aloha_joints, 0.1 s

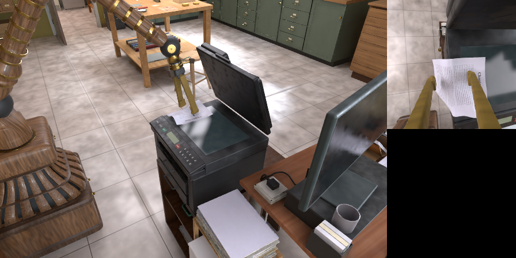R joints 24 34 99 -9 36 -20, 866 -401 849, 16 -17 -97, 5 -98 18, 109. Camera 311 -1480 1585, 38 71 -59, 87 -49 -3
[0.411, 0.586, 1.720, -0.163, 0.626, -0.350, 0.78]

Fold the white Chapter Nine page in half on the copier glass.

[0.395, 0.629, 1.643, -0.199, 0.774, -0.329, 0.77]
